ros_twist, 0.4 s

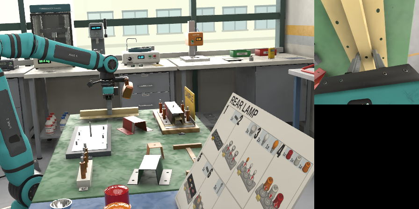R 317 332 33, 0 0 -100, -27 96 0, 34. Camera 869 -1365 442, -18 96 -21, 98 18 -4

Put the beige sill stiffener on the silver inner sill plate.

twist: {linear: {x: 0.000, y: 0.001, z: 0.044}, angular: {x: 0.00, y: 0.00, z: 0.00}}
gripper: {position: 0.001}
